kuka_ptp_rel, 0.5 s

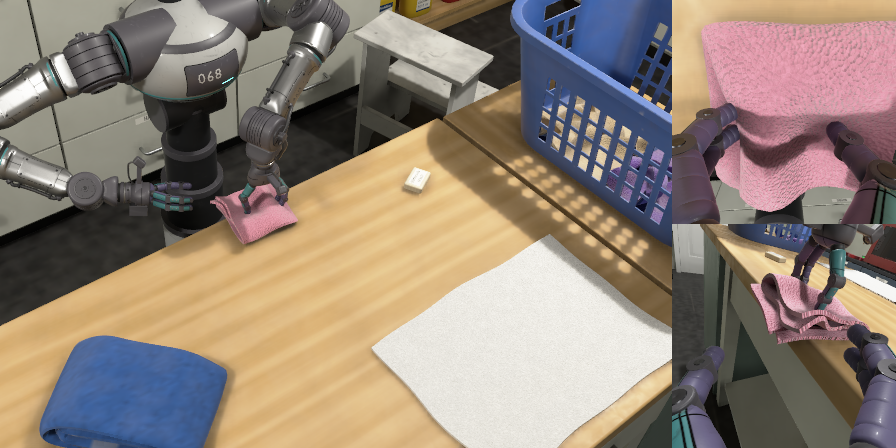R joints 135 109 5 135 -7 -19 -58, 236 -139 28, 51 85 -11, 82 -45 35, 72, tips 0 -42 96, 8 41 97, -8 41 97. L joints 116 -5 54 82 -53 -60 149, 332 -38 24, 0 -1 -100, -17 -99 0, 50, tips 0 31 96, 8 -30 97, -8 -30 97. Torso joints 298. Camera 1234 -649 1076, -53 46 -71, 61 79 5

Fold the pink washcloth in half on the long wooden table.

R: PTP_REL {A1 3.05, A2 4.80, A3 -3.21, A4 -2.74, A5 -6.47, A6 -4.19, A7 -16.94}
R: GRIP(72.1)
L: PTP_REL {A1 0.56, A2 0.10, A3 -0.06, A4 1.49, A5 -0.08, A6 0.69, A7 0.96}
L: GRIP(49.3)
